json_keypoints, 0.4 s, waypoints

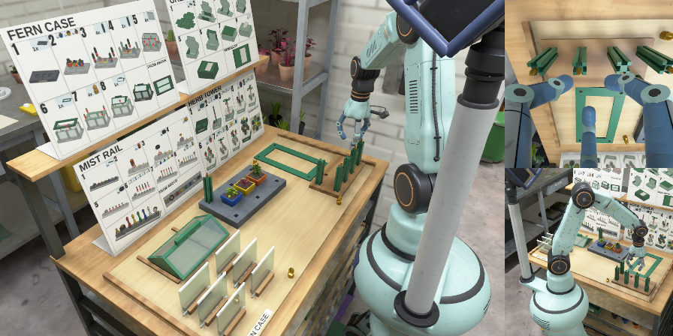R 277 -325 174, 0 0 -100, 52 85 0, 42, tips 0 -29 147, 25 14 147, -25 15 146. Base. Camera -25 793 810, 44 -69 -57, -84 -54 0
{"arm": {"points": [277.3, -325.6, 293.5, 261.2, -351.7, 173.4, 293.7, -298.9, 173.6], "thumb": [0.0, -29.0, 146.9], "index": [25.1, 14.3, 146.9], "middle": [-25.2, 14.6, 146.5]}, "base": [0.0, 0.0, 0.000]}

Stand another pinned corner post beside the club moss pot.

{"arm": {"points": [265.6, -340.0, 268.9, 248.9, -366.9, 149.1, 281.3, -314.3, 148.7], "thumb": [0.0, -29.1, 146.9], "index": [24.7, 14.7, 146.8], "middle": [-25.0, 14.4, 147.2]}}
